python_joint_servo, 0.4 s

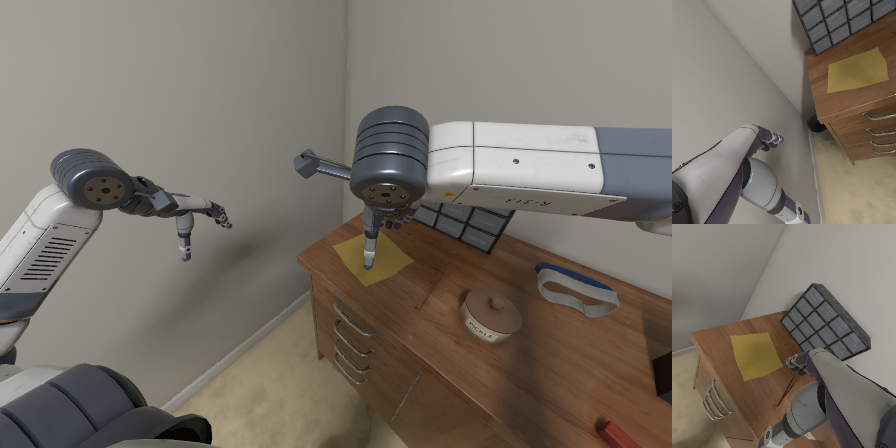R joints 113 9 -86 109 -102 96 -81, 444 76 1178, 0 0 -100, 100 0 0, 96, tips 15 -12 123, 21 106 124, 4 106 125, -13 107 122, -28 104 102. L joints -23 66 56 128 77 -92 18, 379 449 1114, 0 0 -100, -100 0 0, 96, tips 15 12 123, 21 -106 124, 4 -106 125, -13 -107 122, -28 -104 102. Torso joints 732. Base. Camera 130 32 1456, 73 29 -61, 37 -93 0
right.servo_j([1.972, 0.151, -1.498, 1.894, -1.788, 1.680, -1.421])
right.gripper.move(0.096)
right.move_thumb(0.015, -0.012, 0.123)
right.move_index(0.021, 0.106, 0.124)
right.move_middle(0.004, 0.106, 0.125)
right.move_ring(-0.013, 0.107, 0.122)
right.move_little(-0.028, 0.104, 0.102)
left.servo_j([-0.402, 1.150, 0.979, 2.242, 1.344, -1.612, 0.308])
left.gripper.move(0.096)
left.move_thumb(0.015, 0.012, 0.123)
left.move_index(0.021, -0.106, 0.124)
left.move_middle(0.004, -0.106, 0.125)
left.move_ring(-0.013, -0.107, 0.122)
left.move_little(-0.028, -0.104, 0.102)
torso.move(0.732)
base.move(0.000, 0.000, 0.000)

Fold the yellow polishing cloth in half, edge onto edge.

right.servo_j([1.972, 0.152, -1.498, 1.895, -1.789, 1.680, -1.419])
left.servo_j([-0.403, 1.152, 0.978, 2.242, 1.344, -1.613, 0.308])
base.move(0.033, -0.014, 0.179)
